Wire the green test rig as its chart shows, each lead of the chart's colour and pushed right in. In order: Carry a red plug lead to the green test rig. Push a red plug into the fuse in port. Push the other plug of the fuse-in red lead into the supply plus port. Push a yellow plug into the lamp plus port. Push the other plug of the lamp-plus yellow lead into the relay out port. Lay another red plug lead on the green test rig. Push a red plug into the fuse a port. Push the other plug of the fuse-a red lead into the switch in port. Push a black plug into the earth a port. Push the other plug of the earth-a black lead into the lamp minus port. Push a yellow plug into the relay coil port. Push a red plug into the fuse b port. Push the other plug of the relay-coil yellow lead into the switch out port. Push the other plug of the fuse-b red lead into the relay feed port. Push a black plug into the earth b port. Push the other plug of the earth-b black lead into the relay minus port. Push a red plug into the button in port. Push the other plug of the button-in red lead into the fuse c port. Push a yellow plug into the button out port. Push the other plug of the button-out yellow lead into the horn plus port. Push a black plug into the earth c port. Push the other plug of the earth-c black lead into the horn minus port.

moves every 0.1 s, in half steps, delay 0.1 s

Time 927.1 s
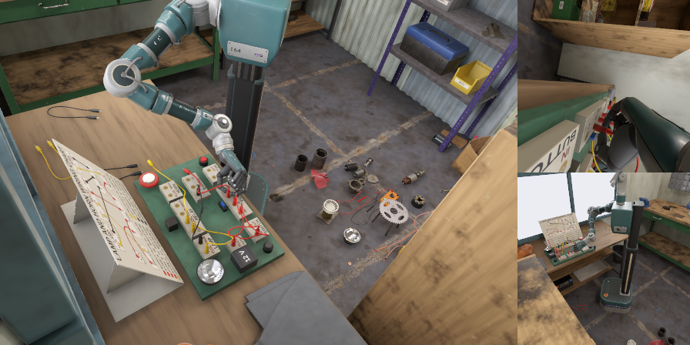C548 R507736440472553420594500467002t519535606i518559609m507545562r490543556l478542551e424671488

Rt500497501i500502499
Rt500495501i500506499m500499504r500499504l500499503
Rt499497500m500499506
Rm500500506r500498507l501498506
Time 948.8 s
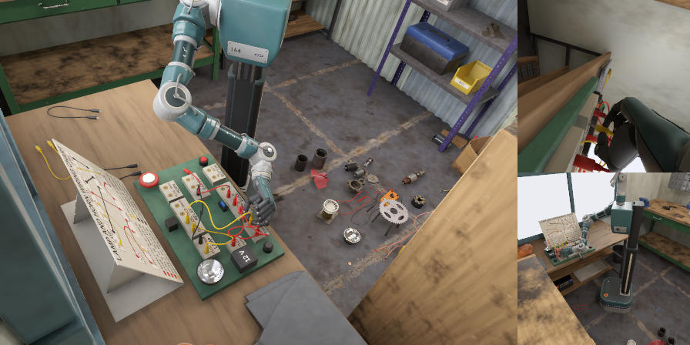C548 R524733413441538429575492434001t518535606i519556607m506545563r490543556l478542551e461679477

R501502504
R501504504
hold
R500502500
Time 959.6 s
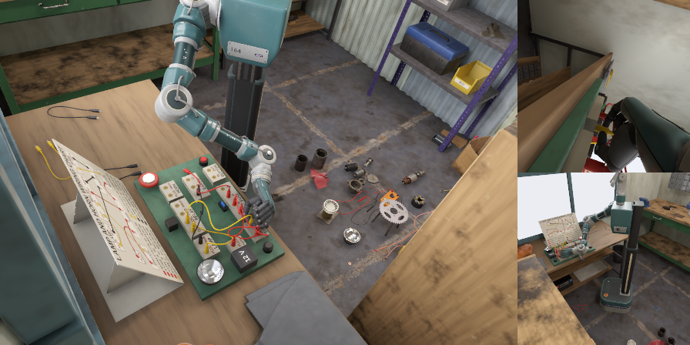C548 R524737414441538429575492434000t519535606i519556607m506545563r490543556l478542551e461681478

R501500502t500499499i500502499
Rt500498499i500502499
Rt500498500i500502500
Rt501496500i500504500
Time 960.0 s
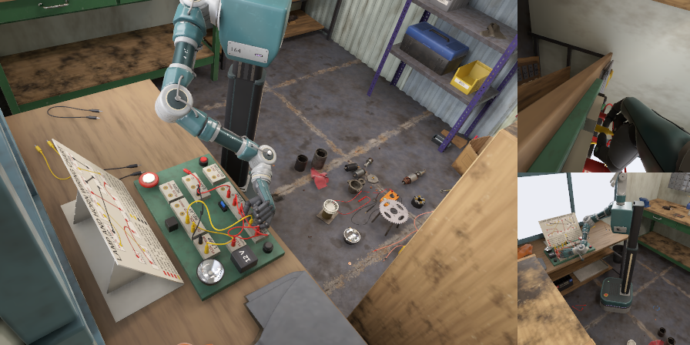C548 R524737414441538429575492434004t519533606i519558607m506545563r490543556l478542551e462681478

Rt501496501i500505501
Rt500496500
hold
R502496506i499502500
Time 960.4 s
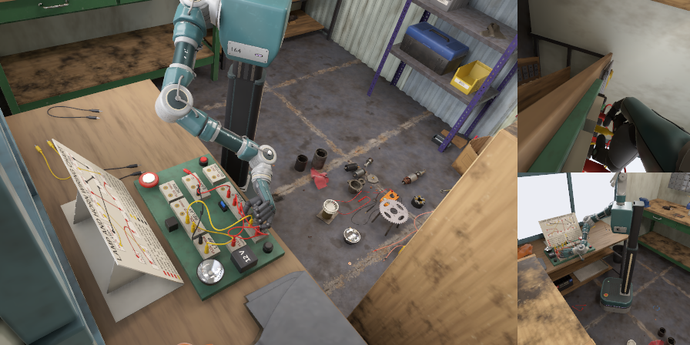C548 R524737414441538429575492434009t520529606i519562607m506545563r490543556l478542551e462681478

R508490512
R512482517504498499500
R513476519508496499500t500499500i500499500
R512472517511494501500e490476489
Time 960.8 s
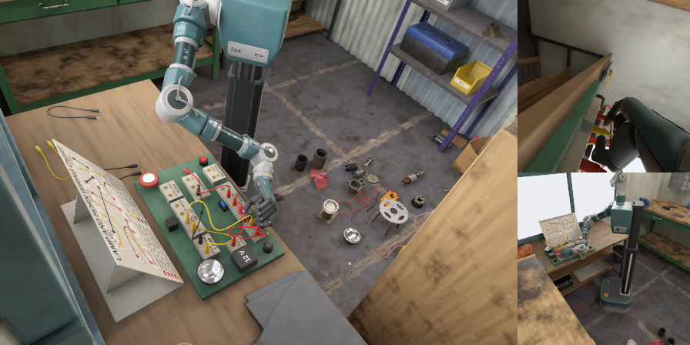C548 R526734416442540429575493435011t519528606i518564607m506545563r490543556l478542551e461680478

R511472515511494501500t499501500m500499502r500499501l500499501
R510470511511494501500t499502500i500501500m500499505r500499502
R510466509511492501500t499502501m500500506r500498506l501498505
R507470508508494499500m500500506r500499504l501499504
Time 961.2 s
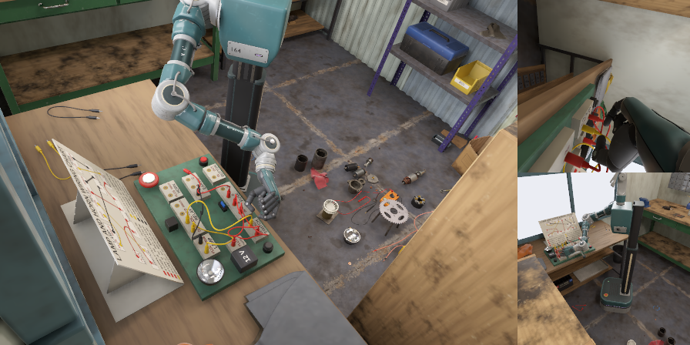C548 R528729418444545430578497437009t519529606i518563607m506544565r490543557l478541551e459676476

R504484505m500500505r500498506l501499506
Rt499500500m500499505r500499505
Rl500499503
hold
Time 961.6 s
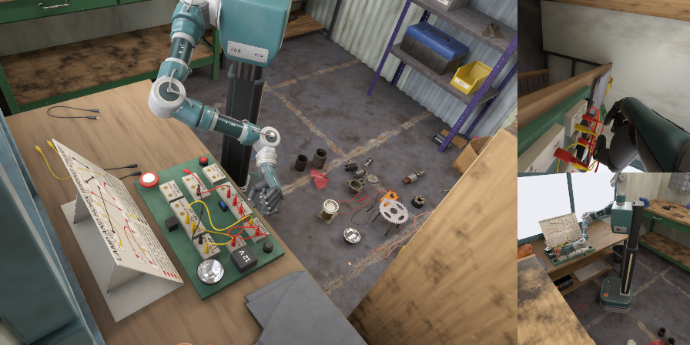C548 R529726419446547430579500439009t518530607i518564607m506544572r490540564l479539558e457674475

R500494506502498499500r500500501l500500501
R498488513508494497500
R497474522513490494500
R496460533518486490500e452464495
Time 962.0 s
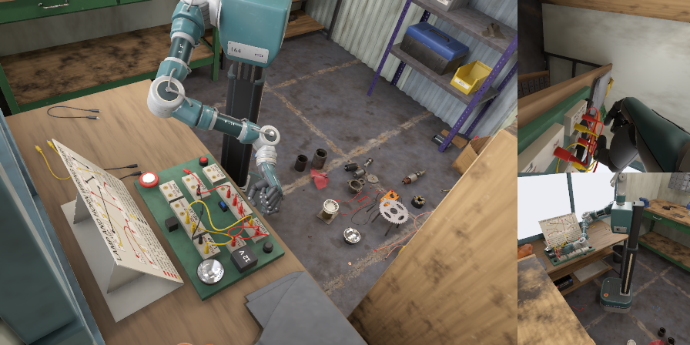C548 R529725420448549430580500441009t517530606i518564607m506544574r490540566l479539559e456673475

R493452542523480488500
R487448549527478487500
R481452549529476486500
R475460544528476484500
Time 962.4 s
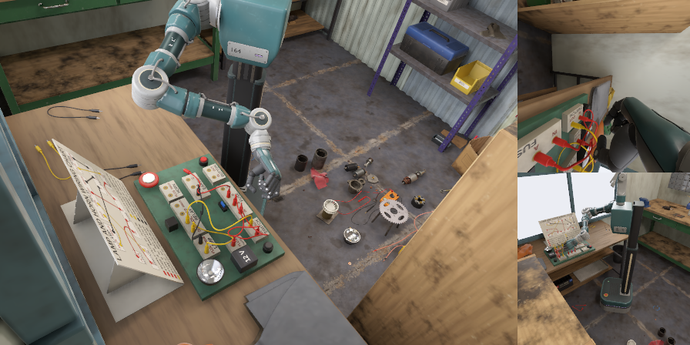C548 R528717428462563433587502452009t517530606i518564607m506544574r490540566l479539559e444665475

R471472539529476486500
R465486535530476490500e427448527
R462494530530474494500
R457500529531472498500
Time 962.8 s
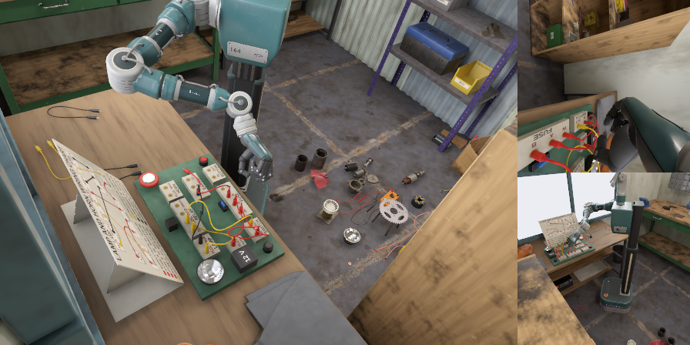C548 R522711437479579442595501468009t517530606i518564607m506544574r490540566l479539559e429656480

R458502531532472500500
R456502532530472500500
R454504533530472500500
R452508533530472500500
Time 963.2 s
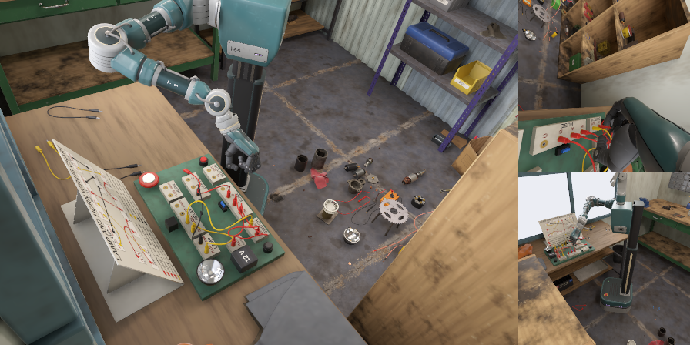C548 R512712444491591459599505491009t517530606i518564607m506544574r490540566l479539559e416640486

R452508531529472499500
R452506531529472499500
R450506532530472500500
R448512534532470500500
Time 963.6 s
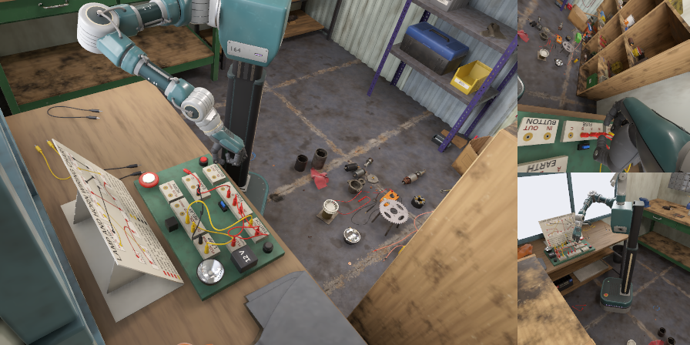C548 R504713451498596474600505509009t517530606i518564607m506544574r490540566l479539559e412635490

R446516533530470502500
R444518534530470502500
R440524533529472505500
R429536535527470510500
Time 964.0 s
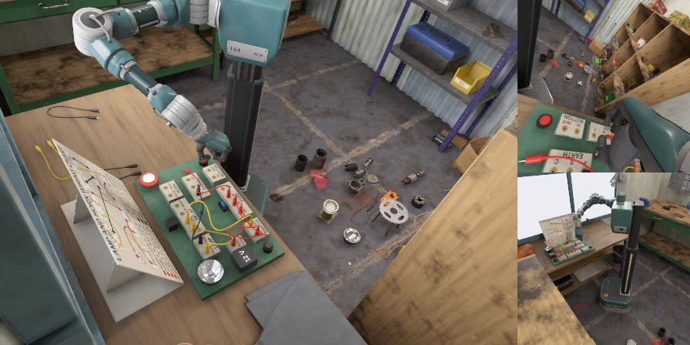C548 R492716458501600494595501530009t517530606i518564607m506544574r490540566l479539559e407642495

R426546531525470512500e502518499
R431554528526470514500
R452562521521476512500
R478568510513482508500
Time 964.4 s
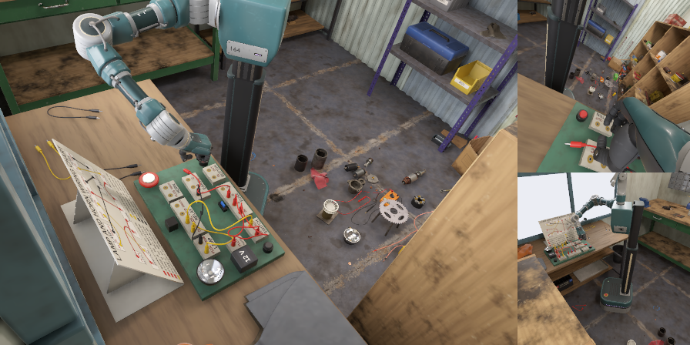C548 R477724465493599512587500549009t517530606i518564607m506544574r490540566l479539559e407646495

R496564506506490506500e526532478
R503550501
R503530501
R501514502
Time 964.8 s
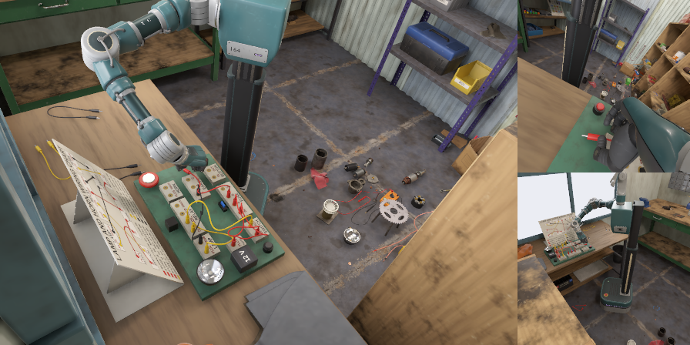C548 R474737466488598518583500556009t517530606i518564607m506544574r490540566l479539559e412653492

hold
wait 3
R501500502
R501504502
R501508502499498498500
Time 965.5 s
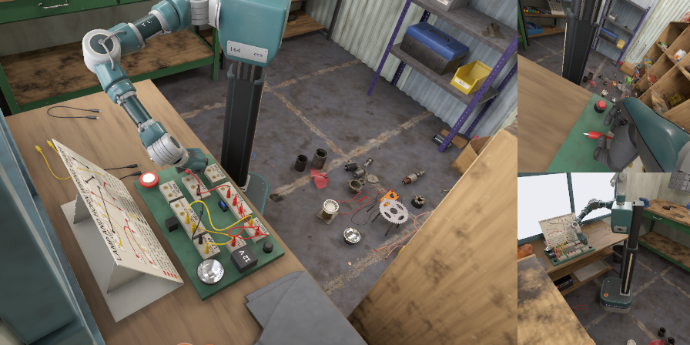C548 R474739466488598517583500556009t517530606i518564607m506544574r490540566l479539559e412654492

R501510502
R501512502497498499500
R501512502
R500512500498498501500
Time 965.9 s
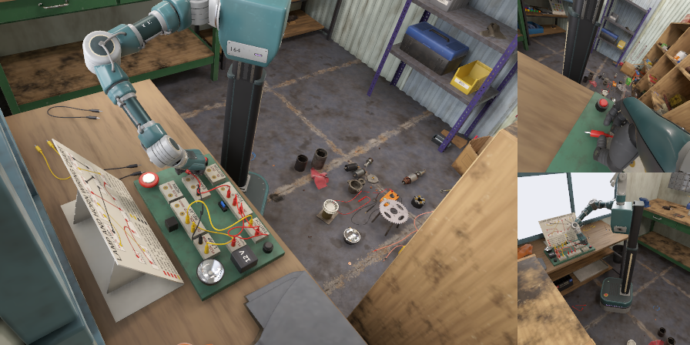C548 R474741466489598517582500557009t517530606i518564607m506544574r490540566l479539559e412655492

R502512499
R502510499500498500500
R503510501
R503508501
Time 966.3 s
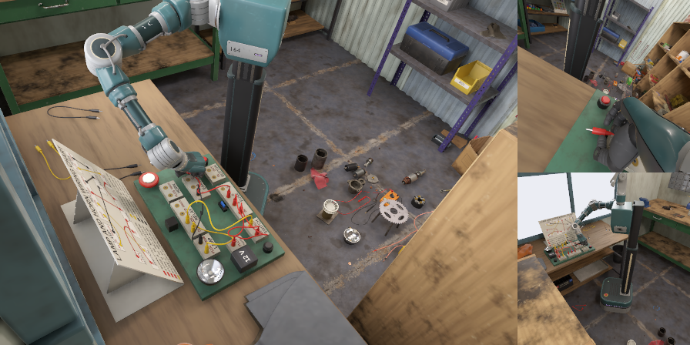C548 R474743466489598516581500558009t517530606i518564607m506544574r490540566l479539559e413657492

R503510501
R502508499
hold
R503500501
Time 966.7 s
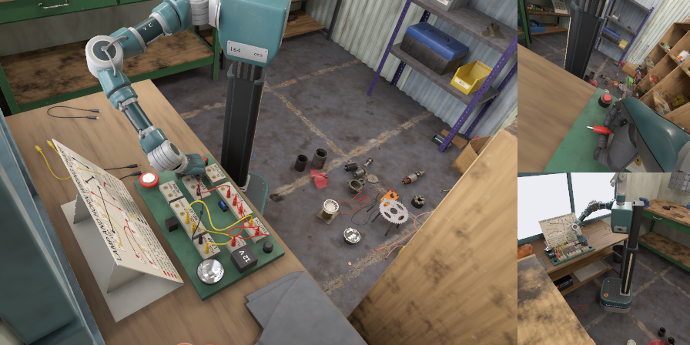C548 R474745466489598516581500558009t517530606i518564607m506544574r490540566l479539559e414658492

hold
Rm500500501
Rr499500501
hold
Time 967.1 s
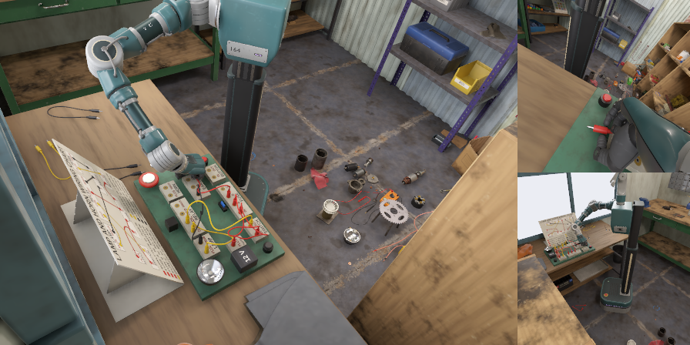C548 R474745466489598516581500558009t517530606i518564607m506543574r490540566l479539559e414658492

hold
R501498504
hold
hold
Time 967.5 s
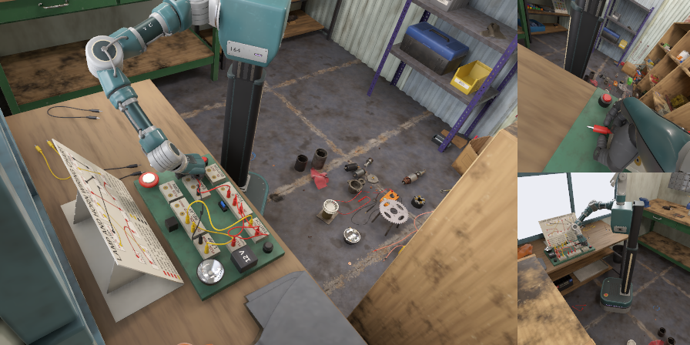C548 R474745466489598516581500558009t517530606i518564607m506543574r490540566l479539560e413658492

R501500502
hold
Rr501500500
hold
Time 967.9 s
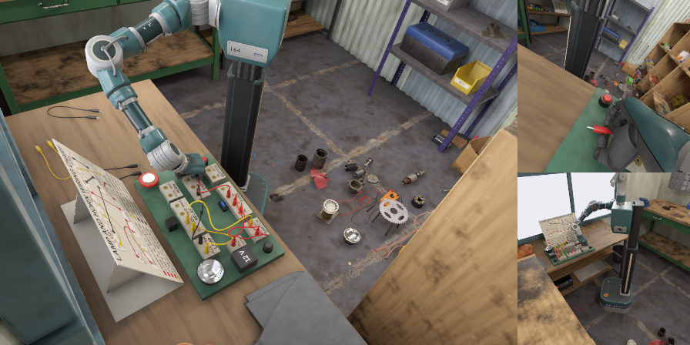C548 R474745466489598516581500558009t517530606i518564607m506543574r490540566l479539560e413658492

Rt500501500
Rt500505500i500496501
hold
Ri500495500
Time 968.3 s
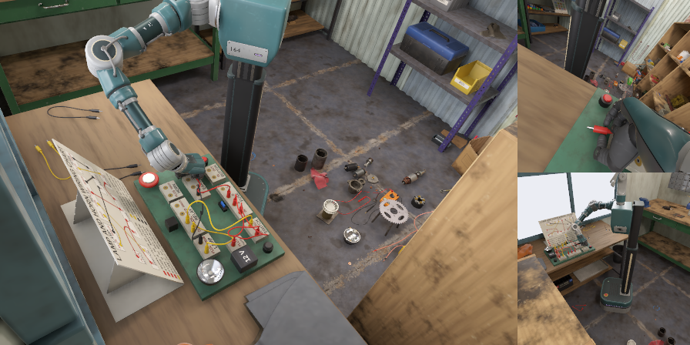C548 R473745466489598516581500558005t517533607i518562608m506543574r491540566l479539560e413658492

Rt500502500i501494500
Ri501494500
Rt500500499i500497499r500500499
Rt501505497i501493496m500500497r500500497l500500498
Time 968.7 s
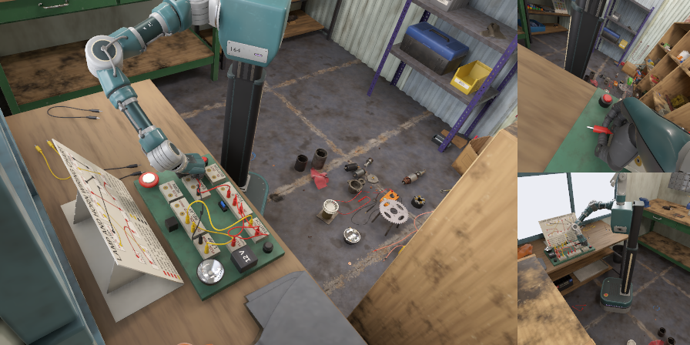C548 R473745466489598516581500558001t517534607i519558609m506543574r491540566l479539560e413658492

Rt501510495i502490494
Rt501510495m500500497r500500497l501500497
Rm500500497r500500497
Rm500500497l501501498
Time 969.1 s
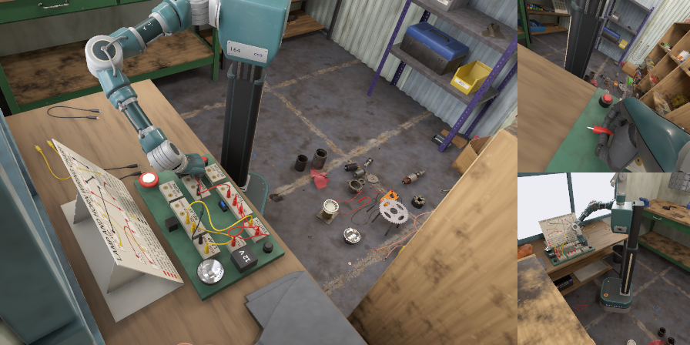C548 R473745466489598516581500558000t517535606i519556608m506543571r491540563l479539557e413658492

Rm500500497r499500497l500500498
Rm500500497l500500498
Rm500500497r500500497l500500498
hold
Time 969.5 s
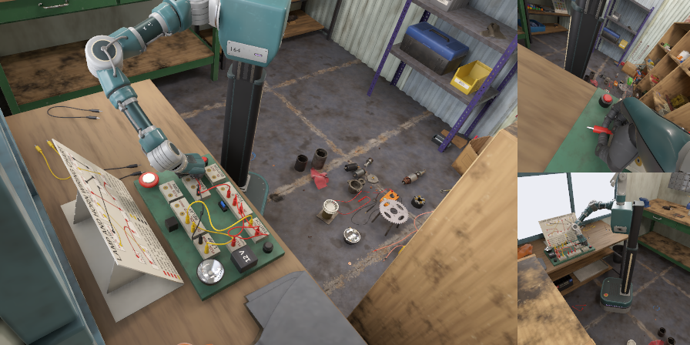C548 R473745466489598516581500558000t517535606i519556608m506544568r490540560l479540555e413658492

Rm500500497r500501498l500501498
hold
hold
R501490504m500501499r500501499l500501499
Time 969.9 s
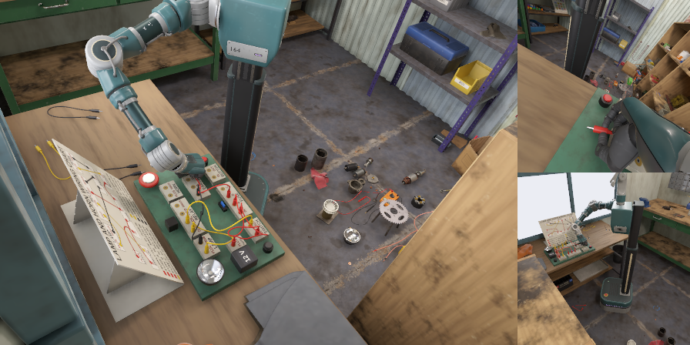C548 R473745466489598516581500558000t517535606i519556608m506544564r490541557l479541552e413658492

R502478506
R501462510501502502500
R499452515503504503500r499501499
R500444525506506504500
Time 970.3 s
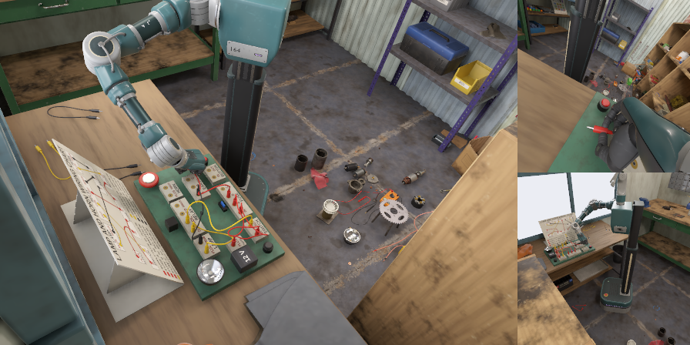C548 R473740468488598516582500558000t517535606i519556608m506545563r490542557l478541551e412656493

R505442534508508504500e478466516
R512442540508510506500
R516442541508510506500
R519438531510508505500
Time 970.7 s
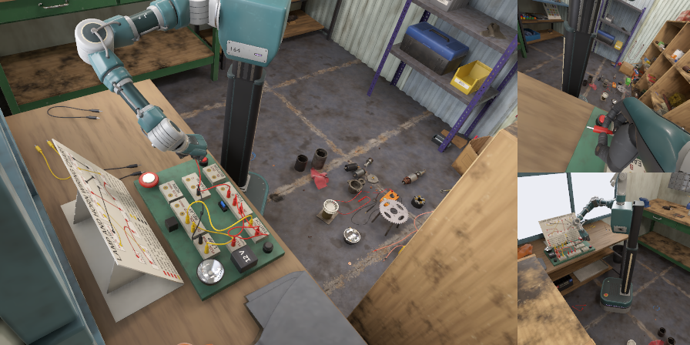C548 R475727476486596522585500552000t517535606i519556608m506545563r490542556l478542551e407648497

R520432523510506505500e494466502
R522432516510506505500
R522432516510506505500
R519430513510506505500
